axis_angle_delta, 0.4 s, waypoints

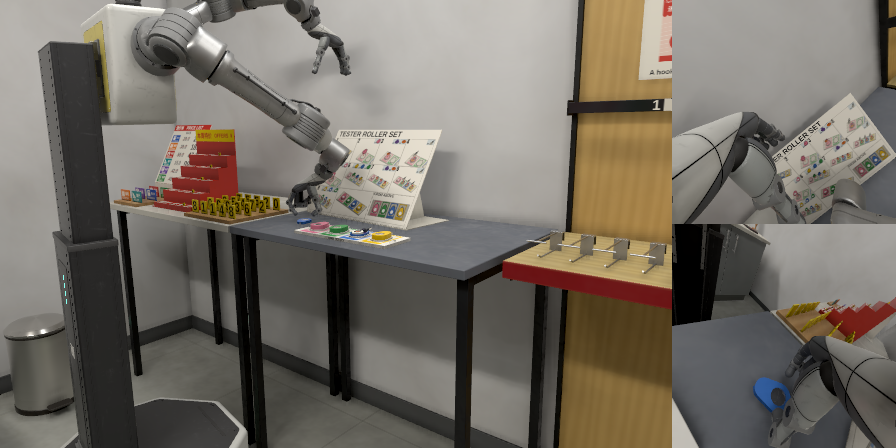R 574 3 877, -5 -3 -100, -54 84 0, 32, tips 14 18 124, 17 84 125, 7 47 80, -11 43 71. L 674 -40 1348, 0 0 -100, -100 0 0, 104, tips 9 10 133, 25 -112 135, 7 -113 135, -11 -113 131. Base. Camera -373 -1526 1196, 57 80 -19, 81 -58 -3

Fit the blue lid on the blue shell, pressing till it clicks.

right position: -0.7 -0.3 -0.9; gripper: 3.2; thumb: 0.0 0.0 0.0; index: 0.0 0.0 0.0; middle: 0.0 0.0 0.0; ring: -0.1 0.1 0.0
left position: 0.0 0.0 0.0; rotation: 0.31 -0.95 -0.03 0.1
base: 0.0 0.0 0.0
